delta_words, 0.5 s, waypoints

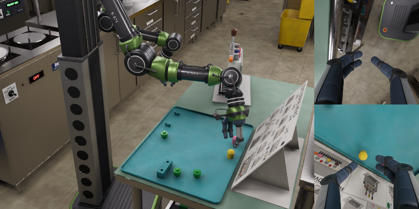R 280 790 1064, -1 100 4, -25 -4 97, 42, tips 0 -30 145, 12 29 146, -12 29 147. L 59 862 1662, 19 98 -4, -96 19 20, 20, tips 0 19 145, 12 -18 147, -12 -18 147. Base. Camera 1772, 0 51 86, 100 0 0

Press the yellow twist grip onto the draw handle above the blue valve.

R left 3 down 27 near 12 cw 1 open 1t500500500i500500500m500500500 L right 0 tipaway 0 open 1t500500500i500500500m500500500 B500500500
